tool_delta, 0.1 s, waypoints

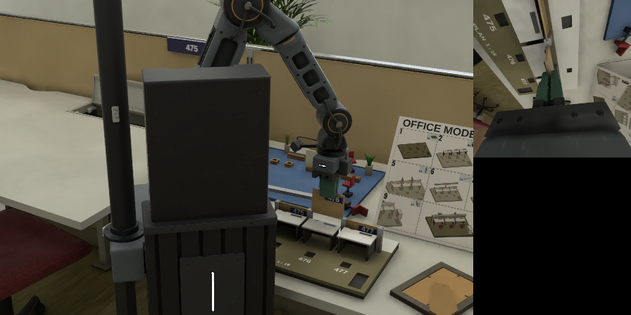R 223 668 1372, 0 100 0, 51 0 86, 2. Base. Camera 812, 0 39 92, 100 0 0

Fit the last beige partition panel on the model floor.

R499501513500500500498 B500500500
